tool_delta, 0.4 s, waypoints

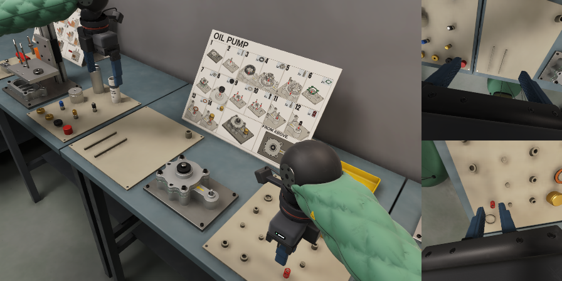R 156 532 355, 0 100 0, 64 0 77, 27. L -281 406 818, -1 100 0, 77 0 -64, 110. Base. Camera 1388, 2 61 79, 100 -3 0

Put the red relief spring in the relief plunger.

R486499530500500500499 L500500500 B500500500
